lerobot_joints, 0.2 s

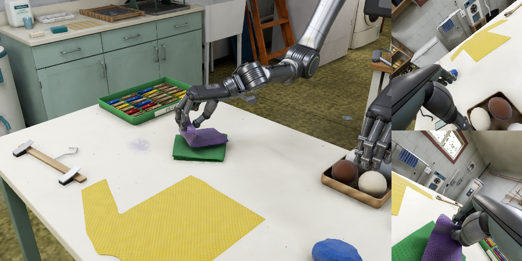R joints 31 6 73 -42 -54 53, 836 -346 77, 42 -28 -86, 72 -48 50, 7, tips 15 42 148, 29 65 150, 8 69 150, -12 51 67, -26 50 61. L joints 34 -1 100 -5 -96 9, 713 160 158, 0 0 -100, -100 0 0, 114, tips 18 13 147, 25 -124 148, 5 -125 149, -15 -125 145, -33 -123 122. Torso joints 882. Camera 1521 433 614, -60 -65 -47, -73 69 -2
{"right_j1.pos": 31.1, "right_j2.pos": 5.6, "right_j3.pos": 72.9, "right_j4.pos": -41.7, "right_j5.pos": -53.6, "right_j6.pos": 52.8, "right_grip.pos": 7, "right_thumb_x.pos": 15.2, "right_thumb_y.pos": 41.8, "right_thumb_z.pos": 148.0, "right_index_x.pos": 28.9, "right_index_y.pos": 65.5, "right_index_z.pos": 149.8, "right_middle_x.pos": 7.7, "right_middle_y.pos": 68.8, "right_middle_z.pos": 149.6, "right_ring_x.pos": -12.0, "right_ring_y.pos": 50.7, "right_ring_z.pos": 66.8, "right_little_x.pos": -26.0, "right_little_y.pos": 49.7, "right_little_z.pos": 60.6, "left_j1.pos": 34.3, "left_j2.pos": -1.3, "left_j3.pos": 100.1, "left_j4.pos": -4.9, "left_j5.pos": -96.0, "left_j6.pos": 8.8, "left_grip.pos": 100, "left_thumb_x.pos": 17.9, "left_thumb_y.pos": 12.6, "left_thumb_z.pos": 147.0, "left_index_x.pos": 25.1, "left_index_y.pos": -124.1, "left_index_z.pos": 148.4, "left_middle_x.pos": 4.8, "left_middle_y.pos": -124.5, "left_middle_z.pos": 149.1, "left_ring_x.pos": -14.9, "left_ring_y.pos": -125.3, "left_ring_z.pos": 144.7, "left_little_x.pos": -33.4, "left_little_y.pos": -123.0, "left_little_z.pos": 122.4, "t1.pos": 881.9}

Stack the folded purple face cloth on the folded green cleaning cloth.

{"right_j1.pos": 28.9, "right_j2.pos": 7.8, "right_j3.pos": 76.1, "right_j4.pos": -31.5, "right_j5.pos": -47.9, "right_j6.pos": 43.7, "right_grip.pos": 0, "right_thumb_x.pos": 18.7, "right_thumb_y.pos": 53.1, "right_thumb_z.pos": 144.7, "right_index_x.pos": 26.9, "right_index_y.pos": 59.9, "right_index_z.pos": 147.5, "right_middle_x.pos": 7.1, "right_middle_y.pos": 61.8, "right_middle_z.pos": 146.6, "right_ring_x.pos": -12.0, "right_ring_y.pos": 51.0, "right_ring_z.pos": 66.8, "right_little_x.pos": -25.3, "right_little_y.pos": 49.3, "right_little_z.pos": 60.8, "left_j1.pos": 34.3, "left_j2.pos": -1.3, "left_j3.pos": 100.1, "left_j4.pos": -4.9, "left_j5.pos": -96.0, "left_j6.pos": 8.8, "left_grip.pos": 100, "left_thumb_x.pos": 17.9, "left_thumb_y.pos": 12.6, "left_thumb_z.pos": 147.0, "left_index_x.pos": 25.1, "left_index_y.pos": -124.1, "left_index_z.pos": 148.4, "left_middle_x.pos": 4.8, "left_middle_y.pos": -124.5, "left_middle_z.pos": 149.1, "left_ring_x.pos": -14.9, "left_ring_y.pos": -125.3, "left_ring_z.pos": 144.7, "left_little_x.pos": -33.4, "left_little_y.pos": -123.0, "left_little_z.pos": 122.4, "t1.pos": 881.9}
